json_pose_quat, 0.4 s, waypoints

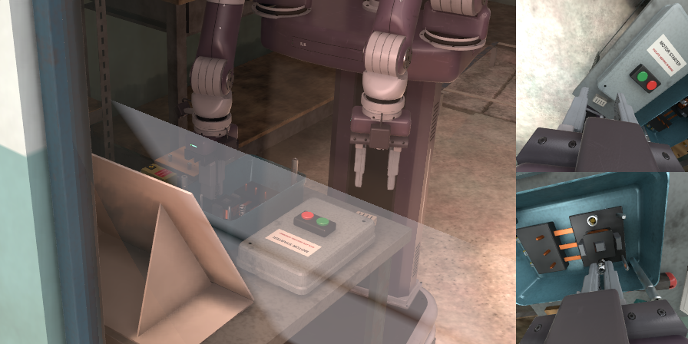R 489 -118 57, 0 0 -100, 98 -19 0, 12. L 459 183 145, 0 0 -100, 32 -95 0, 43. Base. Camera 1707 577 827, -79 -39 -46, -45 89 2
{"right": {"position": [0.489, -0.118, 0.057], "rotation": [0.000, -0.773, -0.635, 0.002], "gripper": 0.012}, "left": {"position": [0.459, 0.183, 0.145], "rotation": [0.000, 0.986, 0.165, -0.001], "gripper": 0.043}, "base": [0.000, 0.000, 0.000]}

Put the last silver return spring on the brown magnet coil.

{"right": {"position": [0.489, -0.119, 0.047], "rotation": [0.000, -0.773, -0.635, 0.001], "gripper": 0.000}, "left": {"position": [0.458, 0.183, 0.145]}, "base": [0.000, 0.000, -0.001]}
